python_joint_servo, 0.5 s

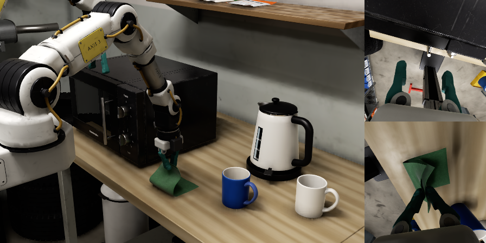R joints -15 63 -1 86 -1 29 -74, 503 -67 945, 4 0 -100, 100 -1 4, 2. L joints 12 23 1 103 -1 55 -10, 468 255 1184, 0 0 -100, 0 -100 0, 72. Torso joints 847. Camera -245 -1018 1552, 60 71 -36, 77 -64 0
right.servo_j([-0.261, 1.093, -0.011, 1.507, -0.012, 0.498, -1.296])
right.gripper.move(0.002)
left.servo_j([0.204, 0.398, 0.022, 1.791, -0.010, 0.952, -0.176])
left.gripper.move(0.072)
torso.move(0.847)

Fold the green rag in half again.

right.servo_j([-0.218, 1.375, 0.009, 1.081, -0.018, 0.677, -1.329])
right.gripper.move(0.015)
left.servo_j([0.204, 0.395, 0.022, 1.793, -0.010, 0.952, -0.177])
